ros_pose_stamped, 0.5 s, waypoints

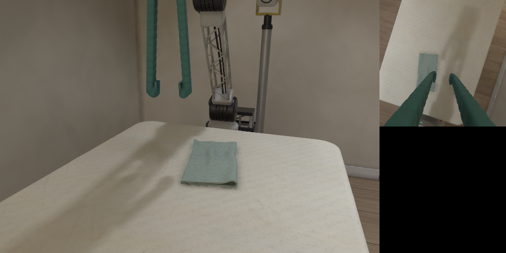R 975 54 1068, 1 1 -100, 19 -98 -1, 60. Camera 1768 397 1237, -90 -32 -31, -34 94 0
pose: {position: {x: 0.9749, y: 0.0535, z: 1.0679}, orientation: {x: -0.995, y: -0.095, z: -0.004, w: 0.006}}
gripper: {position: 0.0603}

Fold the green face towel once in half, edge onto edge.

pose: {position: {x: 0.9704, y: 0.0500, z: 1.0751}, orientation: {x: -0.995, y: -0.095, z: 0.002, w: 0.001}}
